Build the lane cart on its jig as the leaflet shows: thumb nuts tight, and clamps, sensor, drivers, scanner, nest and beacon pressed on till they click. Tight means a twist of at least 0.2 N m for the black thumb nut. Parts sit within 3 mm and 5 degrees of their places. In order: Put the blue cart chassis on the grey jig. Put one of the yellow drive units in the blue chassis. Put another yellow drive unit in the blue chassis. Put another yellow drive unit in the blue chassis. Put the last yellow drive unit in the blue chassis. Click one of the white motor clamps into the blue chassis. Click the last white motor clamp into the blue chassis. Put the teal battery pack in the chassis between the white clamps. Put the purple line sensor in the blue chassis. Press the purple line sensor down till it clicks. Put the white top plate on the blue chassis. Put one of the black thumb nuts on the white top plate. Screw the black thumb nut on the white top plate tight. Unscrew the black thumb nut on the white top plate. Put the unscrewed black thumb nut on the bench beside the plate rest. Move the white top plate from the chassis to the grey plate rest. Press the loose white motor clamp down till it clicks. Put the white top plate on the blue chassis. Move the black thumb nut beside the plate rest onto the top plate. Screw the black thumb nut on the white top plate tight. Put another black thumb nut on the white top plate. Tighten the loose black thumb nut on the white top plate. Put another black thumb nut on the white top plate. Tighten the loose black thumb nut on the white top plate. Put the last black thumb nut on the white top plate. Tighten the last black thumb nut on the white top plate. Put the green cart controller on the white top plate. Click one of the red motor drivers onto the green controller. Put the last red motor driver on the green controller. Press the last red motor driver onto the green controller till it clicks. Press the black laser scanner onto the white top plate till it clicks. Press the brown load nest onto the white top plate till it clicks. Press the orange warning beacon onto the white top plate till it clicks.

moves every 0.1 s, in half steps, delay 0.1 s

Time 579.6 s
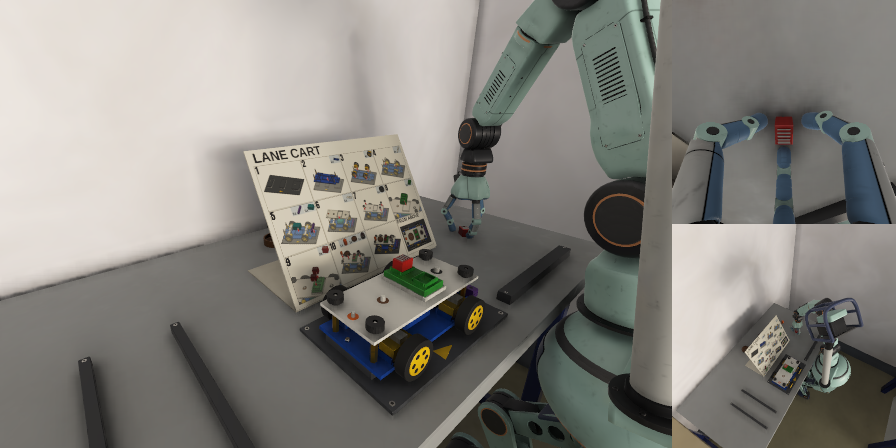C521 R587579462500600500589500455041t500473647i525515646m475514647e601451407

Ri490494500m510494500
Rt500505500i495497500m505497500
Rt500504500i495497500m505497500
Rt500504498i495497497m504498497
Rt500508496i490494494m509495494
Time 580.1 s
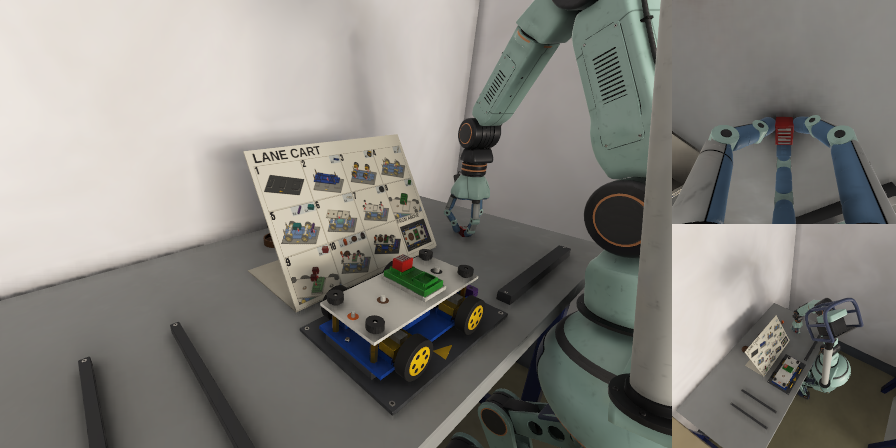C521 R587579462500600501589500455022t500481647i517510647m483509647e601451407

Rt500511494i486492492m513492492
R498498498500498500500i487492493m512493494
R493480486500486500500
R484460470500470500500
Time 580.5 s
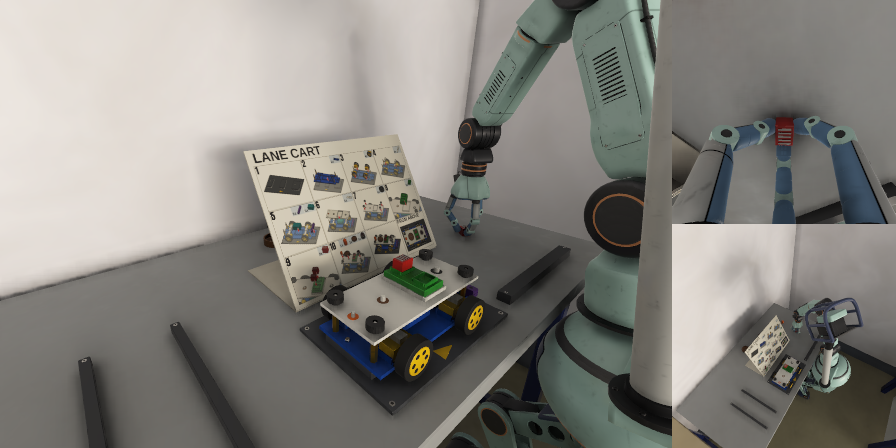C521 R587579462500600500589500455019t500483646i516510646m485508645e601451406

R467454440500452500500i488491493
R453456413500438500500
R444462397500432500500
R441466392498432500500
